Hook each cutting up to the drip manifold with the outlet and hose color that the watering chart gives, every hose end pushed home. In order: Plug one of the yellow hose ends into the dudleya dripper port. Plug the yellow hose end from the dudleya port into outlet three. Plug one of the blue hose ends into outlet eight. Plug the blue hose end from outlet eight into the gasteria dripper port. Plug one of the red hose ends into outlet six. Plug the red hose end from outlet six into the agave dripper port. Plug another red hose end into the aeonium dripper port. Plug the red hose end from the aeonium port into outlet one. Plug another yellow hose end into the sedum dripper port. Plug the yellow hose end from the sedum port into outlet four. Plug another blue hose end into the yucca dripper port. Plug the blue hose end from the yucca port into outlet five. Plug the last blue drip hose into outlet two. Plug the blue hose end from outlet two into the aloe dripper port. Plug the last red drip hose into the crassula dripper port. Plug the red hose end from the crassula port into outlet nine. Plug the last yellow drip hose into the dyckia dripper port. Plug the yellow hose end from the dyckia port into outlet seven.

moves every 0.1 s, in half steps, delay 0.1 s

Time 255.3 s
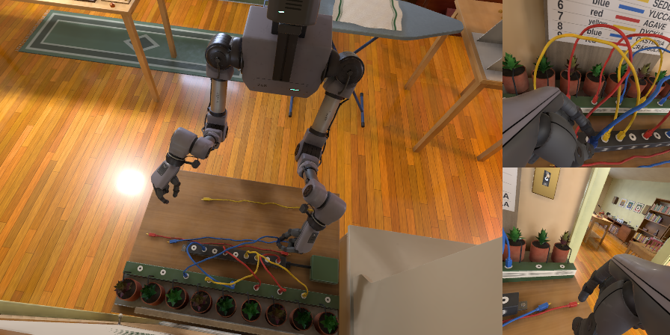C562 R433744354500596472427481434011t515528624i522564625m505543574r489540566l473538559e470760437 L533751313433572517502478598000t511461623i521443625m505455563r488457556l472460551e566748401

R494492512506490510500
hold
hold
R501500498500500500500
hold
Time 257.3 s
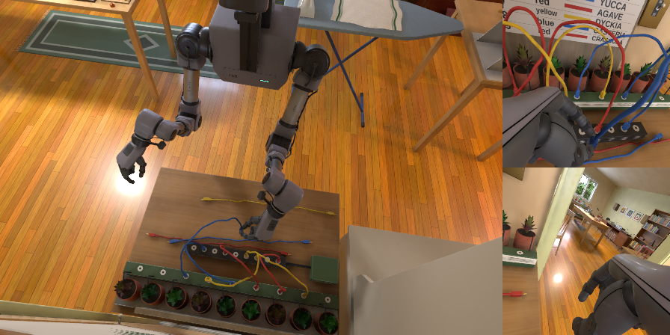C562 R393743375496597475427479434011t515528624i522564625m505543574r489540566l473538559e434760455 L492751327434572520506478597000t510461623i521443625m505455563r488457556l472460551e529749414

B485433486
B486436487
B487439487
B488446488
B490453490
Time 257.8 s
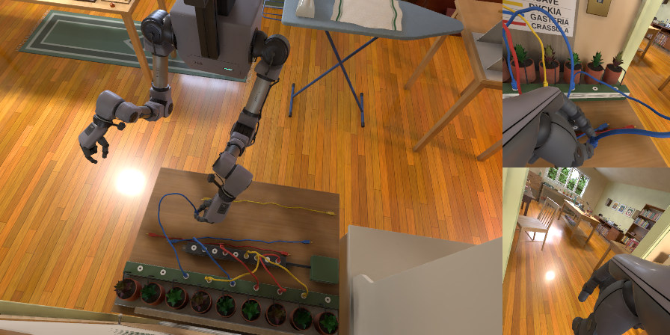C562 R360743394494597475425479438011t515528624i522564625m505543574r489540566l473538559e408760471 L456751341435572523510478597000t510461623i521443625m505455563r488457556l472460551e500749425

B492462492
B494471494
B496481496
hold
hold
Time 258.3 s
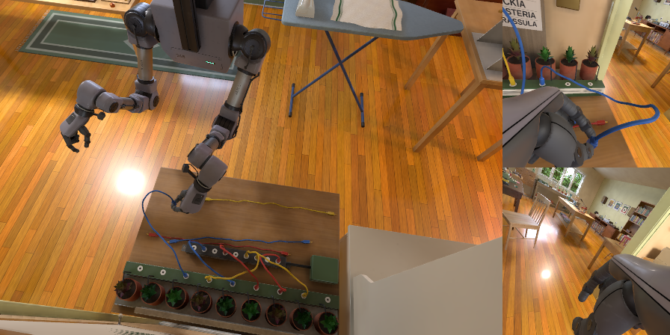C562 R343743404494597475423479440011t515528624i522564625m505543574r489540566l473538559e389760482 L438751350435572524512478597000t510461623i521443625m505455563r488457556l472460551e481749434

hold
hold
hold
hold
hold
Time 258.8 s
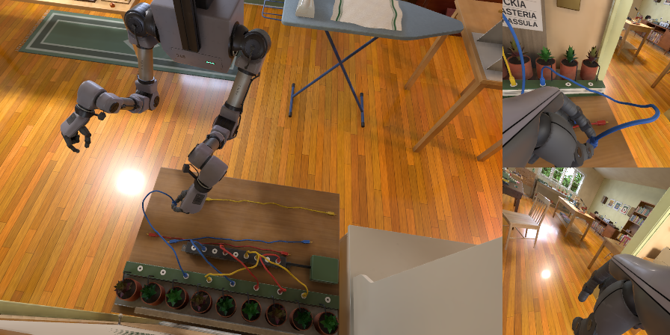C562 R344743404494597475423479440011t515528624i522564625m505543574r489540566l473538559e390760481 L439751349435572524512478597000t510461623i521443625m505455563r488457556l472460551e481749433

hold
hold
hold
hold
hold
L521502495500486500500
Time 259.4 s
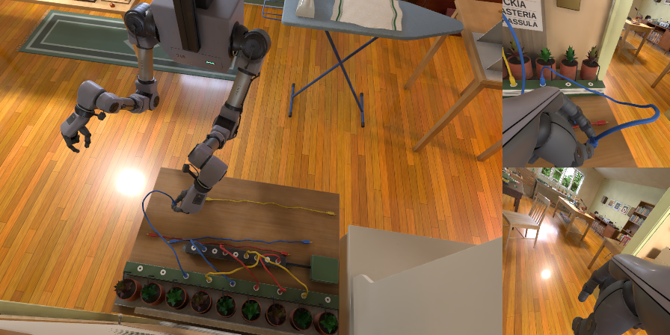C562 R344743404494597475423479440011t515528624i522564625m505543574r489540566l473538559e390760481 L439751349435572524512478597000t510461623i521443625m505455563r488457556l472460551e481749433

L543506486500470500500
L569512480500452500500
L585514474500438500500
L597516469500428500500
L603516466500422500500
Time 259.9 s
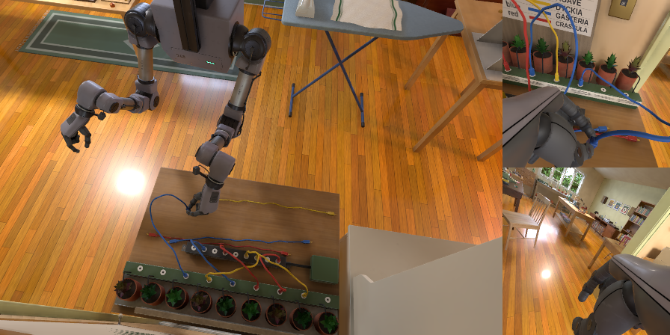C562 R344743404494597475423480440011t515528624i522564625m505543574r489540566l473538559e390760481 L454753343431572498474478594000t510461623i521443625m505455563r488457556l472460551e486753438

L603516466499420497500
L602516465499420497500
L600518464500420500500
L600518459498418499500
L581522452499422497500
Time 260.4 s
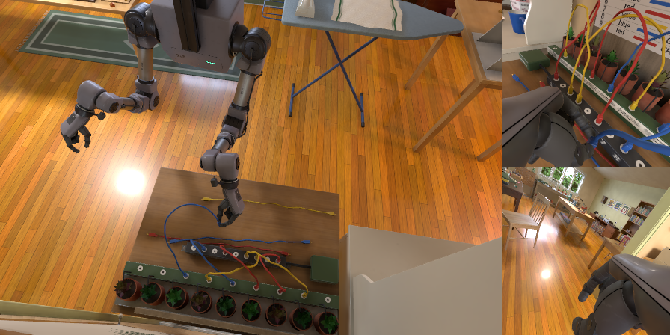C562 R344743404494597475423480440011t515528624i522564625m505543574r489540566l473538559e390760481 L485758331453572449415478547000t510461623i521443625m505455563r488457556l472460551e491755440

L554528447501428498500
L526530446501440498500
L506530449499452497500
L496524464498470499500
L498516478500484500500
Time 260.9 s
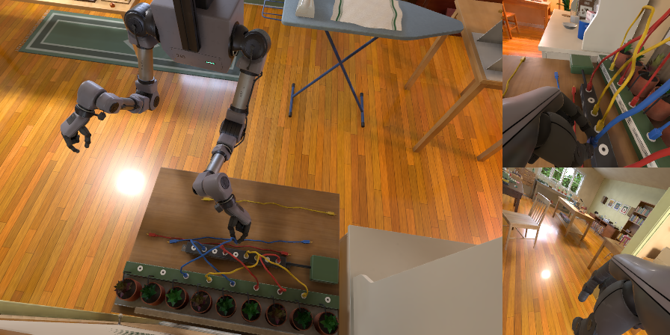C562 R343743404494597475423479440011t515528624i522564625m505543574r489540566l473538559e390760481 L494765317483572433402479502000t510461623i521443625m505455563r488457556l472460551e488748428

L500508491
hold
hold
hold
hold
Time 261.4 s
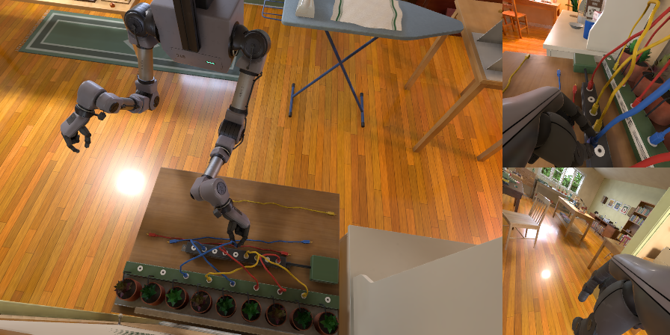C562 R344743404494597475423479440011t515528624i522564625m505543574r489540566l473538559e390760481 L494766316485573433402479499000t510461623i521443625m505455563r488457556l472460551e488747426

hold
hold
hold
hold
hold
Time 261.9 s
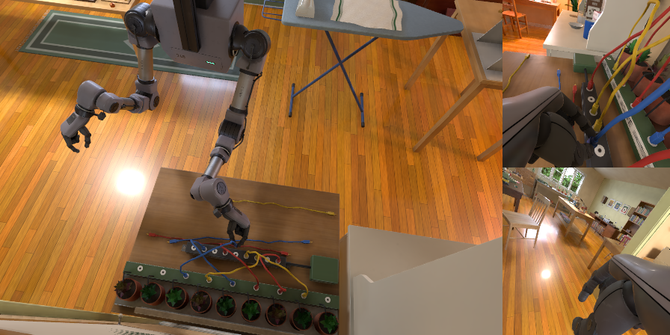C562 R344743404494597475423479440011t515528624i522564625m505543574r489540566l473538559e390760481 L494766316485573433402479499000t510461623i521443625m505455563r488457556l472460551e488747426

hold
L501504485496500507500
L500508473493498514500
L501510471492498516500
L501510480495500513500
L501510489498500508500
